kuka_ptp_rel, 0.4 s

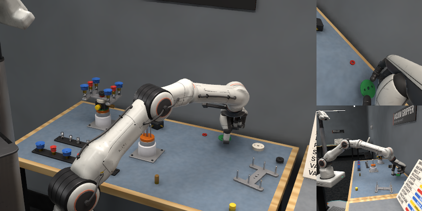R joints -1 50 57 17 55 -71, 850 112 29, 0 0 -100, 76 65 0, 26, tips 24 34 154, 23 100 156, 9 63 92, -15 60 82, -31 58 74. Torso joints 405. Camera -455 -955 917, 60 69 -41, 76 -65 1

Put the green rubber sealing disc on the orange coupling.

PTP_REL {A1 -0.01, A2 -0.14, A3 -0.13, A4 -0.22, A5 0.28, A6 0.12}
GRIP(11.0)
